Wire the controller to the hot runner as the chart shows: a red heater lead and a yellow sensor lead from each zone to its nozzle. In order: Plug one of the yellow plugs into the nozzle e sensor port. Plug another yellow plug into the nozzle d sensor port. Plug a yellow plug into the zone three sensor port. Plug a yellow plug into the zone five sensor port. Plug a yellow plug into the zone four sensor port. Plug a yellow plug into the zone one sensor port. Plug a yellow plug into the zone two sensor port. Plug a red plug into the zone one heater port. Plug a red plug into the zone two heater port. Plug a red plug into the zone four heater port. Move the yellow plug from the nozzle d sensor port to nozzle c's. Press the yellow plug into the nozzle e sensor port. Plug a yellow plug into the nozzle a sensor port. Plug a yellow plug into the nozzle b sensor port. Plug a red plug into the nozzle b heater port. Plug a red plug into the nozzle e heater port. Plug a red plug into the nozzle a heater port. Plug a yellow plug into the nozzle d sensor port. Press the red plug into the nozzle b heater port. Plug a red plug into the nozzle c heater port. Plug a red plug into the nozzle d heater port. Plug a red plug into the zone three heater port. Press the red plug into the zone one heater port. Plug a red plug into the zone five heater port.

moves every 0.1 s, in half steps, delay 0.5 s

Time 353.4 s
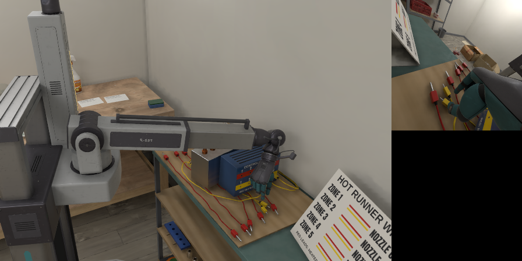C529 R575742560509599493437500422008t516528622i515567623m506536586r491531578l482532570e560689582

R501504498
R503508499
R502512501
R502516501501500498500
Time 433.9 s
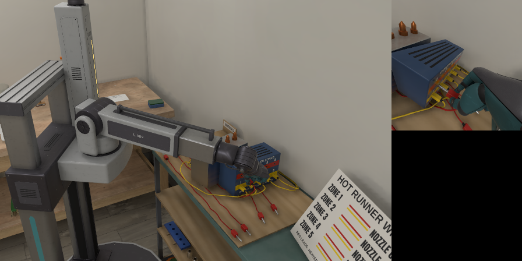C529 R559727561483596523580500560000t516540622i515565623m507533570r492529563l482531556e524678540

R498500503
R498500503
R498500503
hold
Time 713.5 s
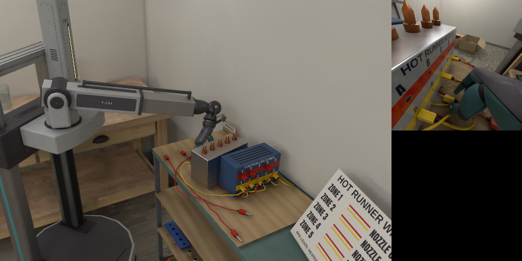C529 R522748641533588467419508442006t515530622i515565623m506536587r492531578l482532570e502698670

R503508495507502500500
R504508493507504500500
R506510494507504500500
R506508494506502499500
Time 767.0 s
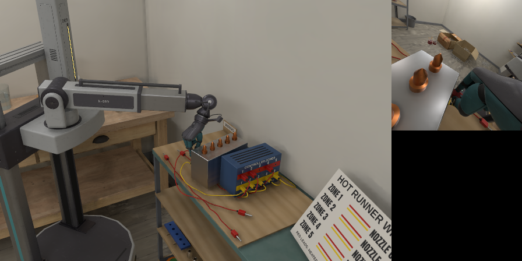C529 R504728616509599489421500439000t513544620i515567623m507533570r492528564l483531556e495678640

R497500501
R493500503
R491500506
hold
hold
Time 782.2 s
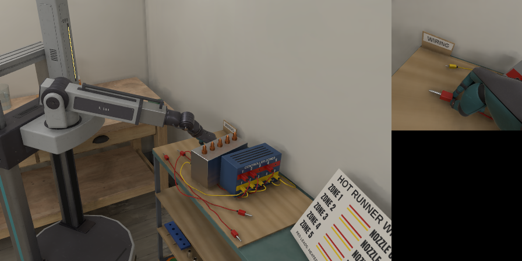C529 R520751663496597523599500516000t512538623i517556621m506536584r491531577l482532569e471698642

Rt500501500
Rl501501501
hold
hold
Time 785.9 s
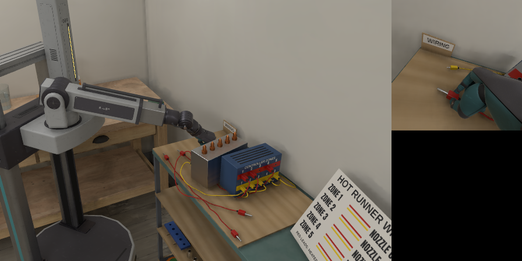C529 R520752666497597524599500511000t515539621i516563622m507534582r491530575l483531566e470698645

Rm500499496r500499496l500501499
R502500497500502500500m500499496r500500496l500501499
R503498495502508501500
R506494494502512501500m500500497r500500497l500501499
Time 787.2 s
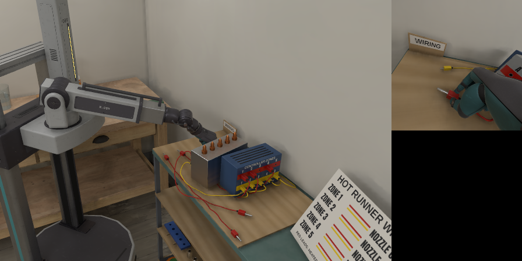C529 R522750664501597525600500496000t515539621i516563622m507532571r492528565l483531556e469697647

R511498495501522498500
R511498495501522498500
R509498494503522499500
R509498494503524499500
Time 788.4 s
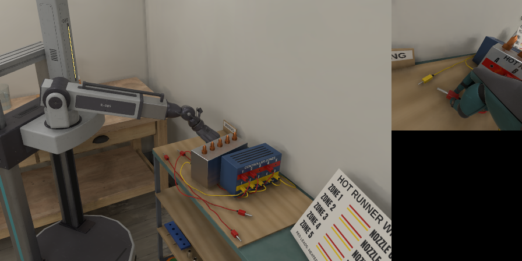C529 R528748662515596525585500448000t515539621i516563622m507532570r492529564l483531556e471695656

R506492494502536497500
R504494493502534494500
R504494493503534495500
R504492493503536495500
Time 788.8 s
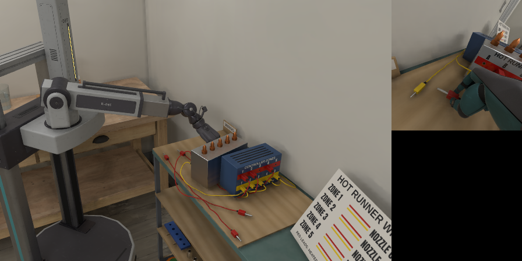C529 R530747661522595522570500429000t515539621i516563622m507532570r492529564l483531556e473695662

R504492493502536497500
R503494492502534497500
R503492492502532494500
R502490494500530493500
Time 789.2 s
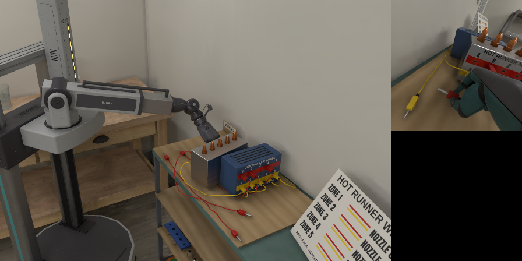C529 R532745660530594517548500412000t515539621i516563622m507532570r492529564l483531556e476694667

R502492494499528494500
R502492494501528496500
R502492494501526496500
R500492493501526496500
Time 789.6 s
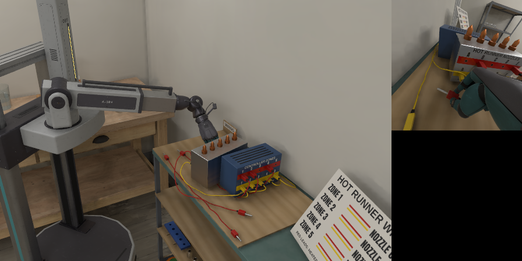C529 R533743658537592510523501403000t515539621i516563622m507532570r492529564l483531556e481694672

R498490492501524496500
R500490493501524496500
R500492493499524494500
R500492493499522494500
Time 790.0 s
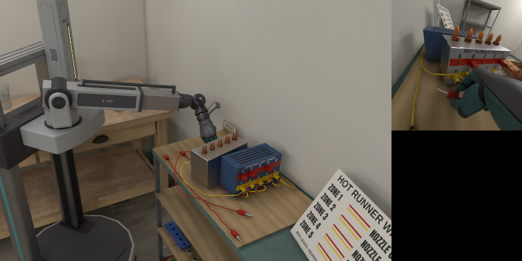C529 R533741657543590501501501400000t515539621i516563622m507532570r492529564l483531556e484693676

R498492492499520494500
R498492492499522494500
R500492493498522496500
R500492493498520496500
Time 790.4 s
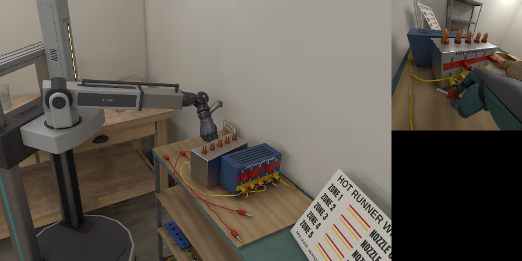C529 R533739655546589493482502402000t515539621i516563622m507532570r492529564l483531556e488692679

R498492492499520494500
R498492492499520494500
R498492492498520496500
R498492492498520496500
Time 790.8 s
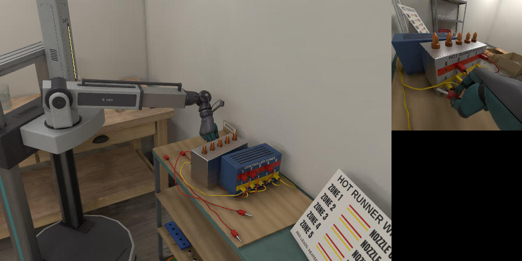C529 R532737654548586484466502406000t514539621i516563622m507532570r492529564l483531556e492692681

R500492493498522496500
R500492493499522497500
R500492490499520497500
R498492492497520498500
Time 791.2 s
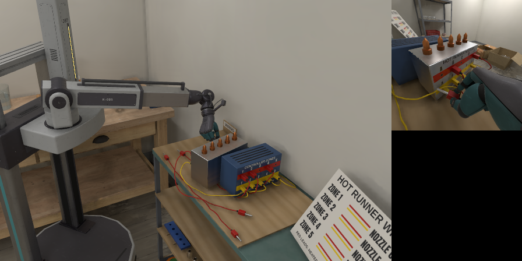C529 R532736652548584477453502412000t514539621i516563622m507532570r492529564l483531556e495691682

R499494494497518498500
R501496496498512499500
hold
hold
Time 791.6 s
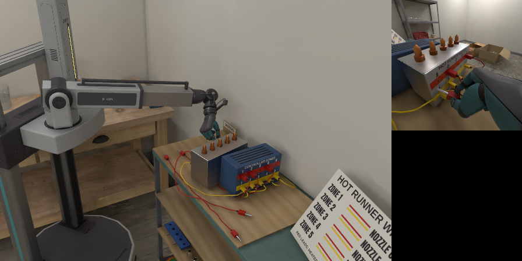C529 R532734651546582468440502420000t514539621i516563622m507532570r492529564l483531556e500690683

hold
hold
hold
hold
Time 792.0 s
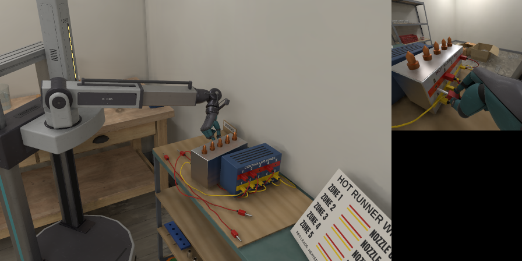C529 R531733649543581460429502429000t514539621i516563622m507532570r492529564l483531556e504690683

hold
R501498496503500499500
R500498493
R501498491503502502500
R503496492504504505500
R506494494505504503500
R506494494505504503500
R505494496508504506500
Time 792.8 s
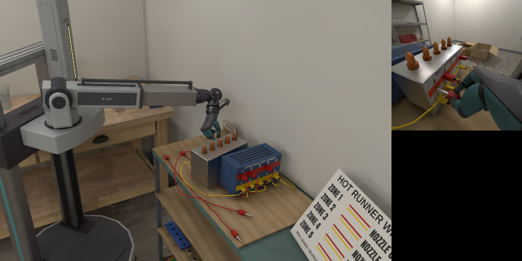C529 R531732649543581460429503430000t514539621i516563622m507532570r492529564l483531556e504690683

R505494496509504508500
R505492496509504508500
R504492498510504510500
R504494498510502507500
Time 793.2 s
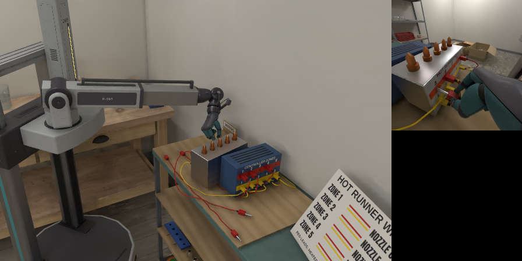C529 R532732648540583461427503431000t514539621i516563622m507532570r492529564l483531556e506688681

hold
hold
hold
hold
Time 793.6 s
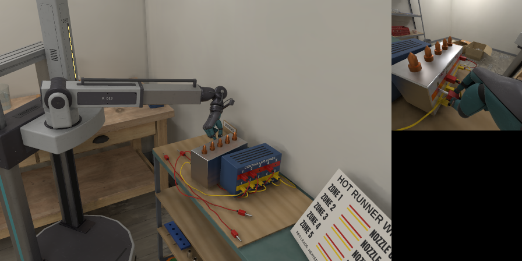C529 R533731648535587465425503433000t514540621i516563622m507532570r492529564l483531556e510685679

hold
R501498498501502503500
R502496497504504505500
R505492496508504506500
R505492496512504508500
R506492494510504510500
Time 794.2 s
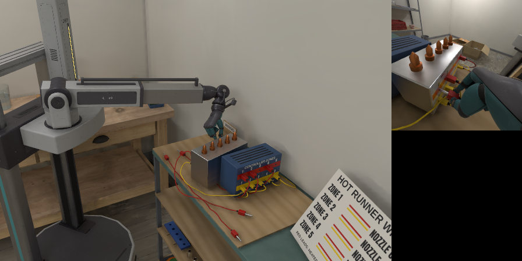C529 R533730648532590469424504435000t514540620i516564622m507532570r492529564l483531556e512683678

R507492493510504510500
R507492493510504510500
R506494492507504507500
R507496493503504502500
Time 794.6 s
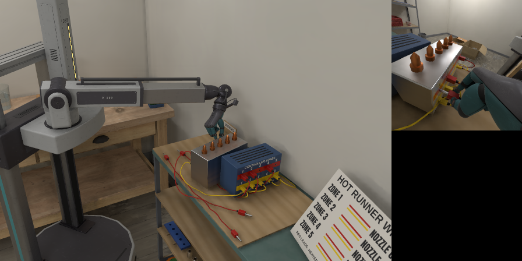C529 R533729648528592472423504437000t514540620i516564622m507532570r492529564l483531556e514682676

R507496493502502501500
R506498492502502501500t511537475i510454476
hold
hold
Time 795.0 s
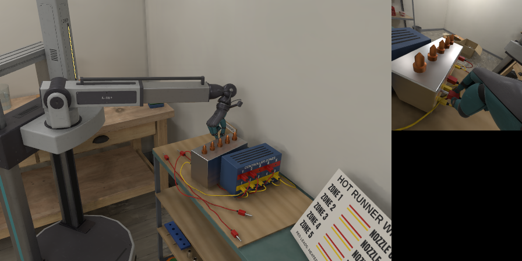C529 R534728647520596478420503440000t513541620i516564623m507532570r492529564l483531556e519679672

hold
hold
hold
hold
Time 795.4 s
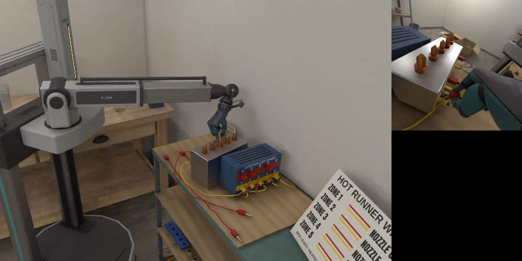C529 R535728647518596479419503441000t511542620i515564623m507532570r492529564l483531556e522679671

hold
Rt513536475i510455476
hold
R506498494
R511496495
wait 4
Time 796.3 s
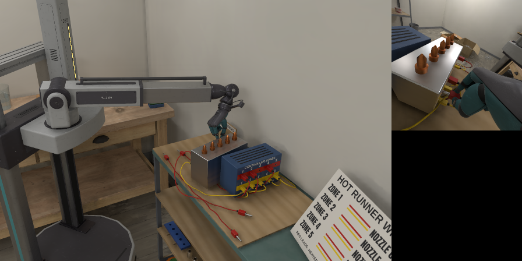C529 R535728646518596479419503441000t511542620i515564622m507532570r492529564l483531556e522679671

hold
R505496496
R506496494t513536475
hold
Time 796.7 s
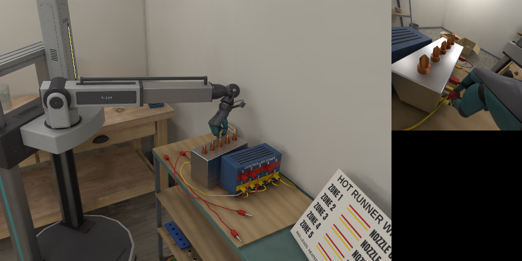C529 R536728646518596479419503442000t513542620i515564622m507532570r492529564l483531556e523678670

hold
R502496497
hold
hold
hold
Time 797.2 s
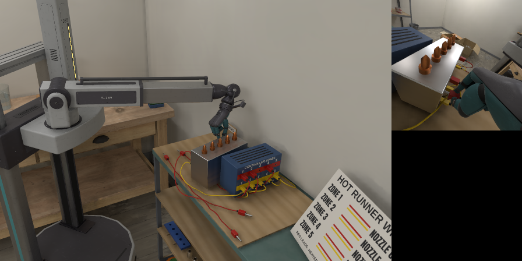C529 R537728646518596479419503441000t514542620i515564622m507532570r492529564l483531556e523678670

R506496494
R507496493
R507496493
R510496492
R510496492
R511496491
R511496491t512535476
R511498491
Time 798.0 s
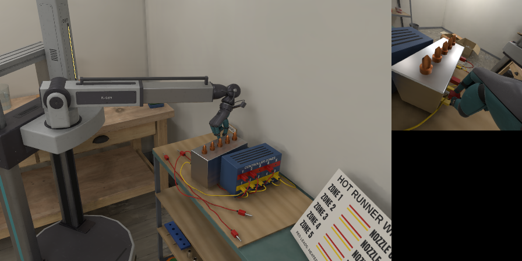C529 R537728646518596479419503441000t514542620i515564623m507532570r492529564l483531556e524678670

R511498491
R510498492
R509498494
Rt512533478i511453476
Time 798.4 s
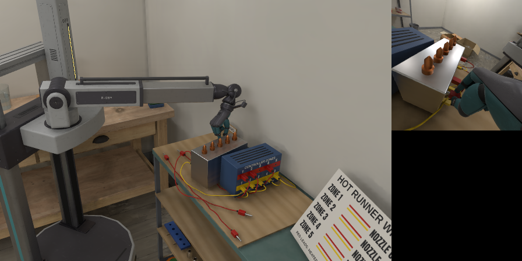C529 R538727645518596479419503442000t514543620i515565623m507532570r492529564l483531556e525678670

hold
hold
R507498493
R508498491
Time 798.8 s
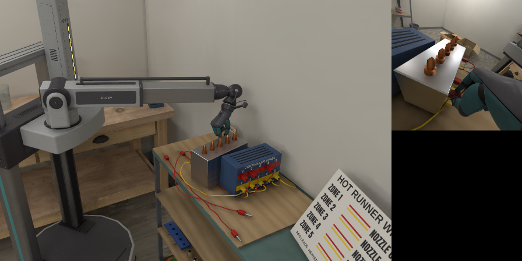C529 R539727644518596479419503442000t514544620i515566623m507532570r492529564l483531556e526678669

R508498491
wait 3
R507498493
R508498491
hold
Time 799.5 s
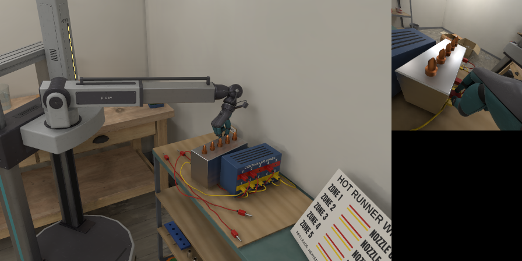C529 R539727644518596479419503442000t514544620i515566623m507532570r492529564l483531556e526678668

hold
hold
R506498494
hold
R503498495
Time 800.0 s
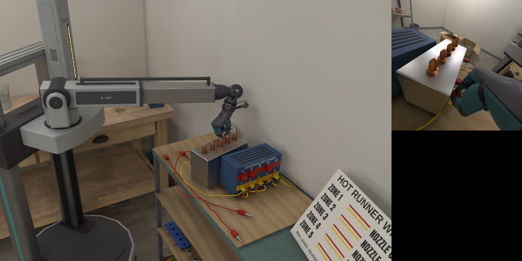C529 R539727644518596479419503441000t514544620i515566623m507532570r492529564l483531556e526678668

R499498497
R496498499
R493498503
R492498504
R493498503
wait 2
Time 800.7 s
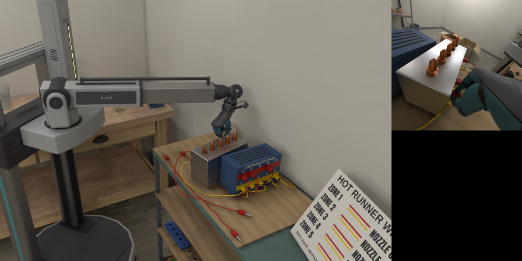C529 R539727644519596479419503441000t515543620i515565623m507532570r492529564l483531556e526678668

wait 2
R497498501t505520490i505472491r500500499
R498498499t500502499i500497499r500500499l500500501
Rt501500500i500501500r499500500l499500500
Rt500500499i500501500r499500500l501500500
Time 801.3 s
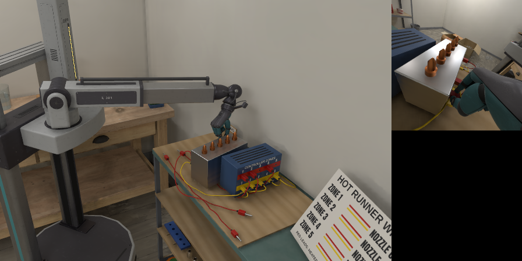C529 R539728644519596479419503441000t516542620i516565623m507532569r492529564l483531556e525678669

R498498499t500500499i501500500r500500499l501500500
Rt500500499i501500500r501500500l501500500
Rt500497500i500504500
Rt500490501i500507500m500501507r500500503l500500502
Rt499487501i499507500m500501506r499501510l499500507
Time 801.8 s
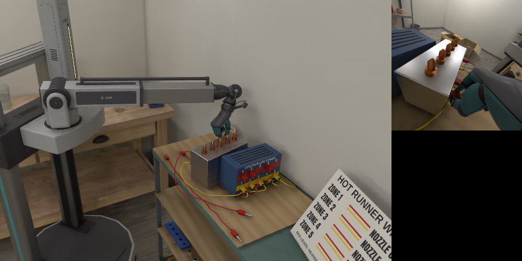C529 R539727644519596479419503441000t516540621i515565623m507532569r492529564l483531556e525678669

Rt499490501i499503500m500502511l499500511
R488494511500494500500i499499500m500501506r499502509l499501508
R473486530498486499500l500501507
R465484537498478499500i500497500m500501503r500501503l500501505
